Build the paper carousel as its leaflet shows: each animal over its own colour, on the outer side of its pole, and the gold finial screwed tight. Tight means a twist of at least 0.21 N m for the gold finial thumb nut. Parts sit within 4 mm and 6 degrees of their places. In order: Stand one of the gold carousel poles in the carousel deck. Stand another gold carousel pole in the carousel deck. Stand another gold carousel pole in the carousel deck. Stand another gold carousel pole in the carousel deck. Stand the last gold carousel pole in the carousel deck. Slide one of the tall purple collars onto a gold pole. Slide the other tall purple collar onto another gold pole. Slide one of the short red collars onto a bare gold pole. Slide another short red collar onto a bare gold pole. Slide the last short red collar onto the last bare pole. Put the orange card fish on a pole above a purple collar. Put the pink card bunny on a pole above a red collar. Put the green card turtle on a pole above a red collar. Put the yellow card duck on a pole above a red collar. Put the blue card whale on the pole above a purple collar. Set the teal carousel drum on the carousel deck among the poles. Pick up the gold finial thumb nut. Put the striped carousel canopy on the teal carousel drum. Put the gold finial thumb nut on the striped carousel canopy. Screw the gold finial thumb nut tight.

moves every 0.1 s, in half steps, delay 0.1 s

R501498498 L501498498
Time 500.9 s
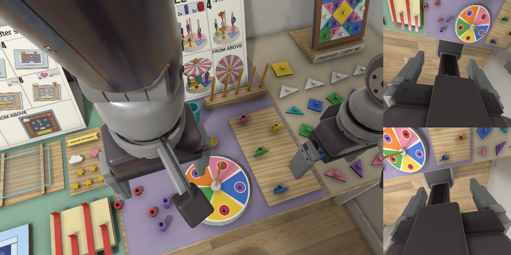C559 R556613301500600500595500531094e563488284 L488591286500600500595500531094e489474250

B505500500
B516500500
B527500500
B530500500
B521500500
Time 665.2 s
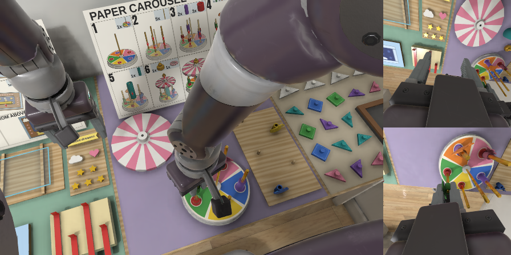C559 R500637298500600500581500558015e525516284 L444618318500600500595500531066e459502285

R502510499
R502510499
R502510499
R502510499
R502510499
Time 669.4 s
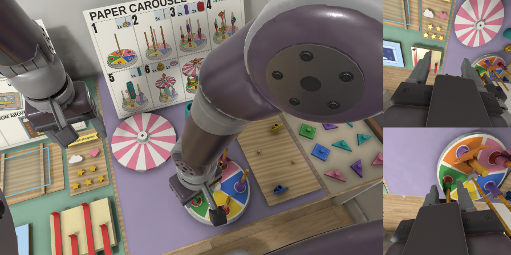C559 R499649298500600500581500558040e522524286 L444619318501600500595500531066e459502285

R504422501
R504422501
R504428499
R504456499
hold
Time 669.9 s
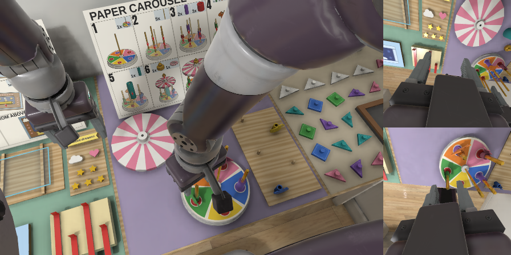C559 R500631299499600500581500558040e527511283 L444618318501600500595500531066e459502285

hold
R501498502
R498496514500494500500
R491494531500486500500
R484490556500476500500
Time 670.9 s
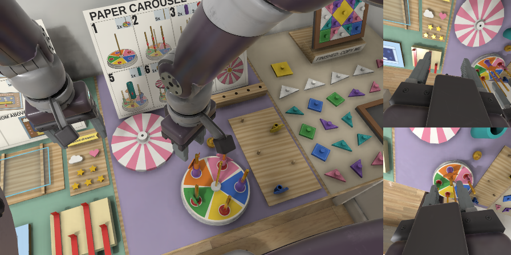C559 R498626319500600499560501580040e530512294 L443619318501600500595500531066e459502285

R572500533502464501500
R574500533502464501500
R573500535500464500500
R573502537501466498500
R572500539501466498500
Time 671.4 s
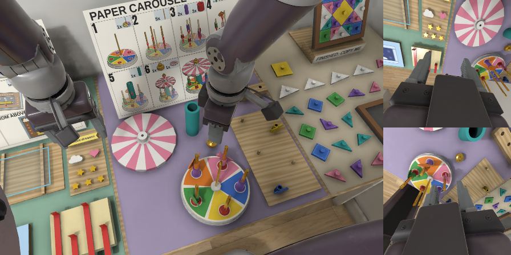C559 R516627328499600499530501595040e540510301 L444618318500600500595500531066e459502285

R571500536501464498500
R573506535502464499500
R573512535502466499500
R569526536500470500500
R564540537500472500500
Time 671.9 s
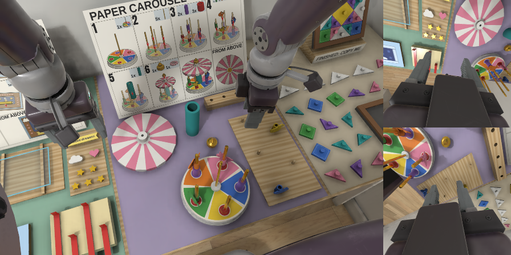C559 R533628337499600500502500600040e549510307 L444618318500600500595500531066e459502285

R561550534502474499500
R559550533502476499500
R562548532502476499500
R562550532502478499500
R549552526502482499500
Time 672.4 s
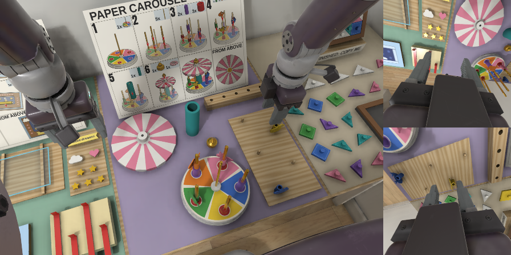C559 R550642348500600499476501597040e560524318 L444618318500600500595500531066e459502285

R532552517502488501500
R516546509502494501500
R506536502
R501520498
hold
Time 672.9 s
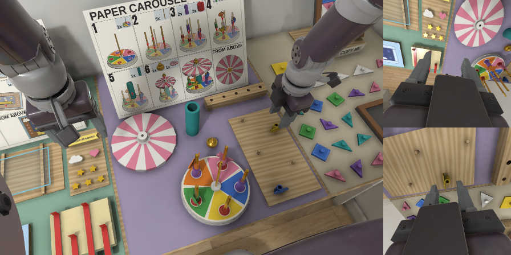C559 R556653351499600499468500595040e563533321 L444618318500600500595500531066e459502285

hold
hold
R501506498
R501514498
R501522498
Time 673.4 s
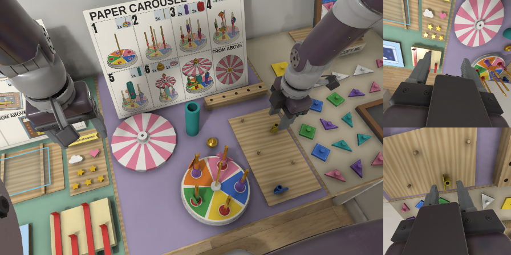C559 R556655351499600500468500595040e563534321 L444618318500600500595500531066e459502285

R501526498
R501528498
R501528498
R501522498
R501514498
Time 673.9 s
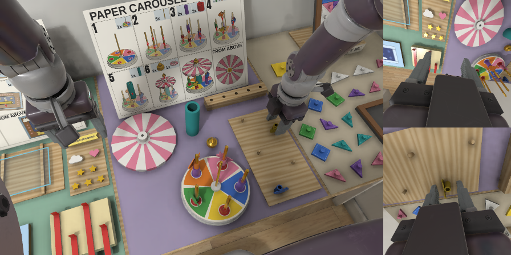C559 R556663351500600499468500595040e562542322 L444618318500600500595500531066e459502285

hold
hold
R501498498500500500470
hold
hold
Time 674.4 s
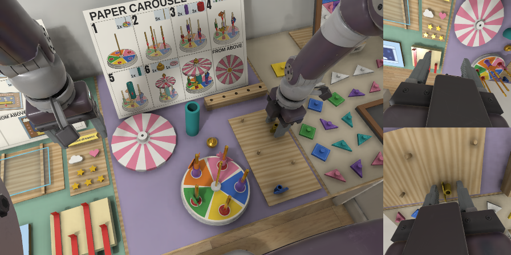C559 R556664351499600500468500595026e562543322 L444618318500600500595500531066e459502285

hold
hold
hold
R501482498
R501464498
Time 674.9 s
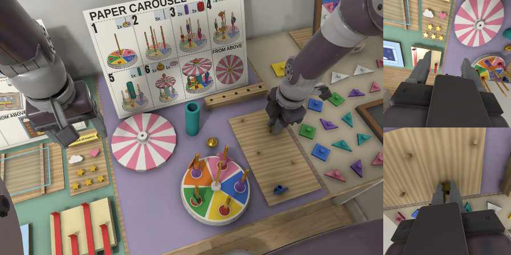C559 R556663351499600500468500595015e562542322 L444618318500600500595500531066e459502285

R500444492
R497432482
R492438462
R486450446
R483458435
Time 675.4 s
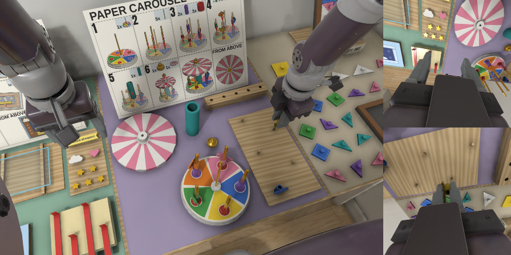C559 R555648344499600500469499595015e561526318 L444618318500600500595500531066e459502285

R482460433
R482460431498500499500
R482460431
R480458432
R480458432
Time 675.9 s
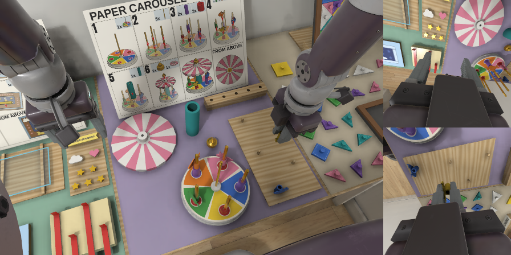C559 R550638327500600500469500595015e556513308 L444618318500600500595500531066e459502285

R480458432
R482460433
R480458432
R478460431498502499500
R464474436
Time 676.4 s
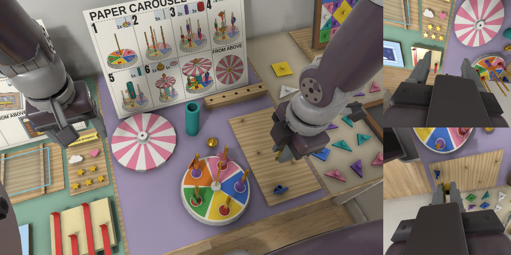C559 R545628312500600500469500595015e553504298 L444618318500600500595500531066e459502285

R450488442
R442494446
R437496449
R434496453
R433498458
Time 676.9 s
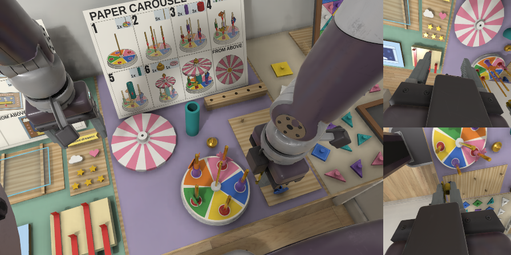C559 R529625297501600500470500595015e541500285 L444619318500600500595500531066e459502285

R438506468
R448514477
R468522487
R485524494
R497516497
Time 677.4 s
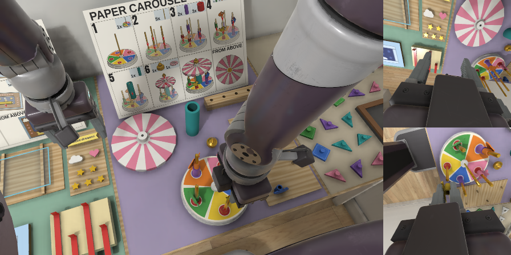C559 R518629292501600500469501595015e533505282 L444619318500600500595500531066e459502285

hold
hold
hold
R498500499
R496500499
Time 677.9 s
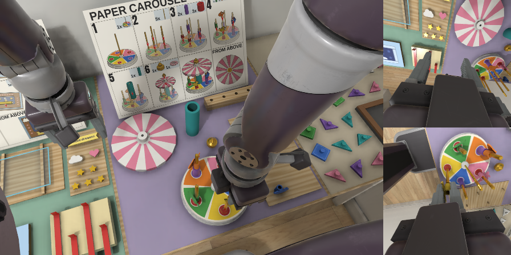C559 R518630292500600500469500595015e533505282 L444618318500600500595500531066e459502285

R494498498
R497498497
hold
hold
hold
hold
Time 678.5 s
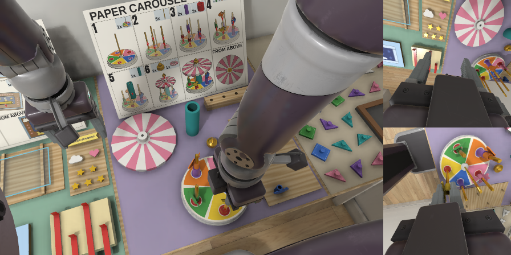C559 R516630292500600500469500595015e532505282 L444618318500600500595500531066e459502285

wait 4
R504500501501500502500
hold
R502500499499500502500
R501502498499500502500
R501506498
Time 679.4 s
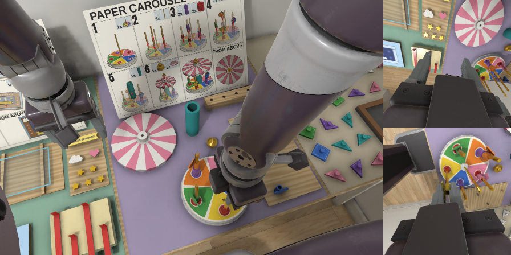C559 R517630292499600500469500595015e532506282 L444618318500600500595500531066e459502285

R502508499
R502508499
R502506499
R502506499
R502508499
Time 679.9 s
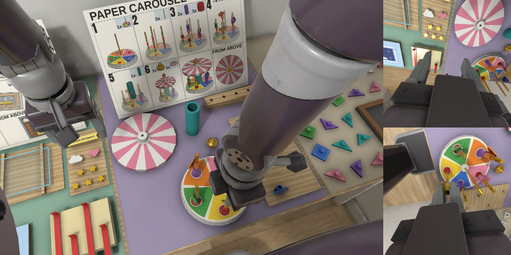C559 R517633292499600500469500595015e532508283 L444618318500600500595500531066e459502285

R502510499
R502510499
R502510499
R502510499
R502510499
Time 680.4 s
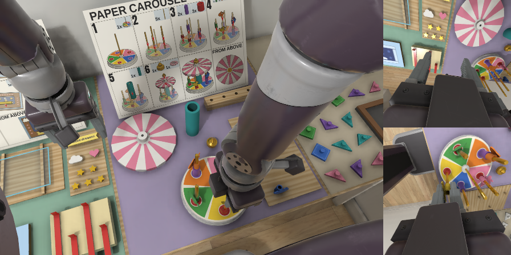C559 R517636292499600500469500595015e531510284 L444618318500600500595500531066e459502285

R502510499
R502510499
R502510499
R501510498
R500510500
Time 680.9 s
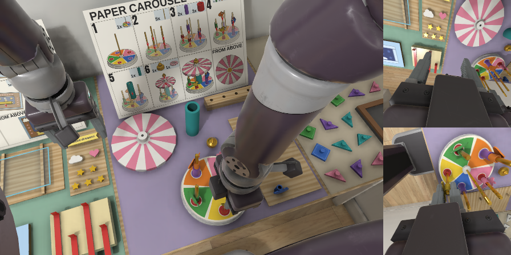C559 R517639292499600500470500595015e530513284 L444618318500600500595500531066e459502285

R502510501
R502510499
R502510499
R502510499
R502510499
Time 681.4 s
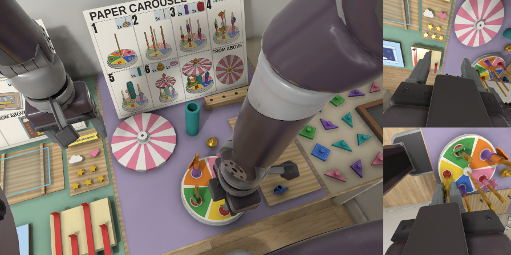C559 R517642292499600500469500595015e529516285 L444618318500600500595500531066e459502285

R501512498
R501512498
R502510499
R501508498
R501510498
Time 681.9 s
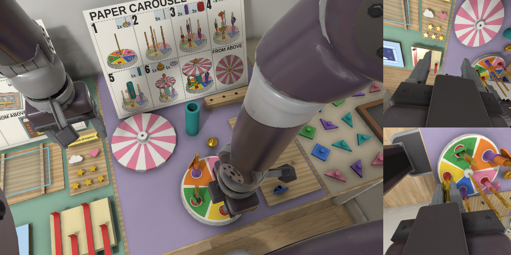C559 R517645292499600500469500595015e529519285 L444618318500600500595500531066e459502285

R501510498
R502510499
R502510499
R502510499
R501510498
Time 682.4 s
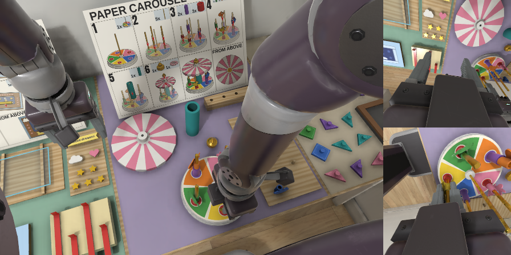C559 R517648292499600500469500595015e528522285 L444618318500600500595500531066e459502285

R501510498
R502510499
R502510499
R502510499
R500508500
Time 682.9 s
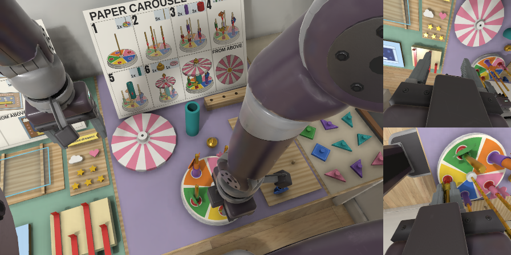C559 R517651292499600500469500595015e528525285 L444618318500600500595500531066e459502285

R502508501
R502508501
R502508501
R502506499
R501504498
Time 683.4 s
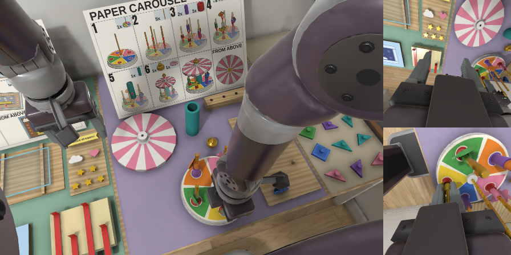C559 R517654293499600500469500595015e528527286 L444618318500600500595500531066e459502285

R501506498
R501506498
R502498499
hold
hold
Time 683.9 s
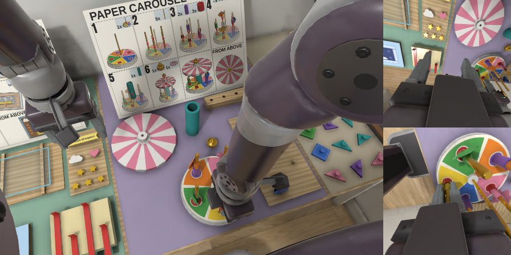C559 R516654292498600500469500595015e528528286 L444619318500600500595500531066e459502285

hold
hold
hold
R502500499500500500525
hold
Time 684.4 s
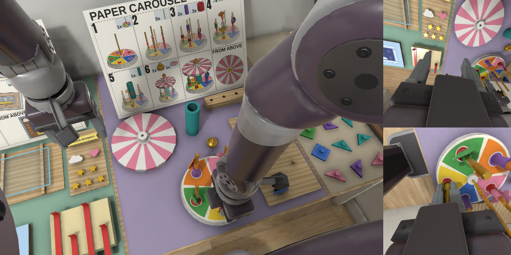C559 R517654292499600500469500595023e528528286 L444618318500600500595500531066e459502285

hold
hold
R502490499
R502464499
R502436501
R502422499
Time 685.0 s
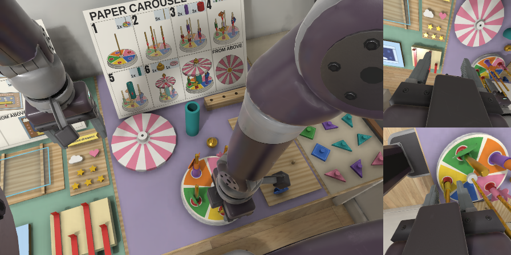C559 R517649292498600500469500595040e529522285 L444619318501600500595500531066e459502285

R502420499
R502420499
R500428500
R501454498
hold
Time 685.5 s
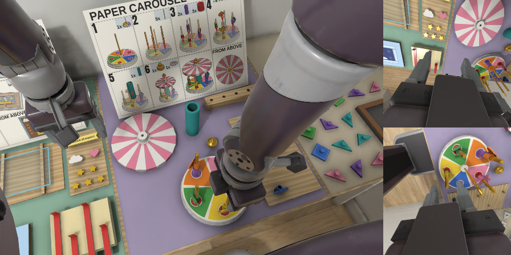C559 R517631293498600500469499595040e533507282 L444618318501600500595500531066e459502285

hold
R504500501
R517498505
R535496508
R554496513
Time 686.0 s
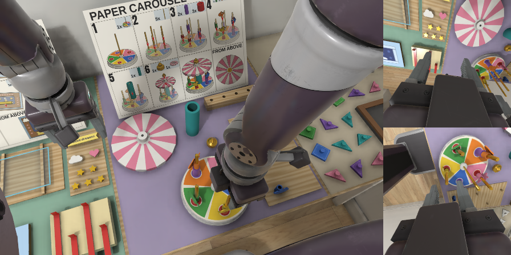C559 R518629293499600500469500595040e534505282 L444619318501600500595500531066e459502285

R569496519
R576496524501498498500
R578496526
R578502526
R576510524501500498500
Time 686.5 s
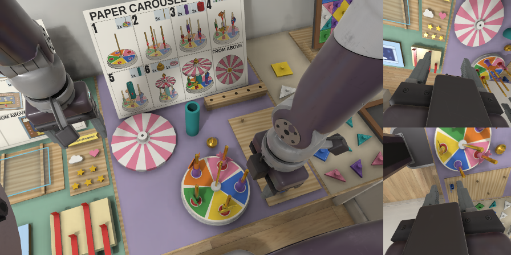C559 R534628298499600500468500595040e545503287 L444618318500600500595500531066e459502285

R563532520
R548554520
R538566519
R535568516e499562564
R526564509
